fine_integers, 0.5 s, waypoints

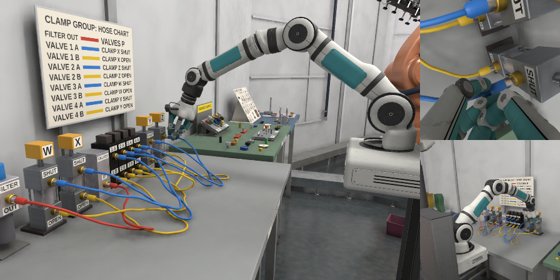R 811 -14 131, 38 7 -92, 39 -92 9, 20, tips 0 -11 148, -20 6 93, 19 27 147, -8 7 147, 13 4 124. Base. Camera 160 1069 393, 40 -89 -22, -91 -41 1
81052,-1401,13121,30009,6377,6092,2016,0,-1098,14844,-2002,633,9306,1912,2662,14692,-813,663,14721,1282,366,12351,0,0,0

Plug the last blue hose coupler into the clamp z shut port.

81582,-1390,13306,29934,6470,6375,1700,0,489,13809,-2001,673,9393,1959,2614,14683,1143,-47,13666,1299,456,12217,19,18,0
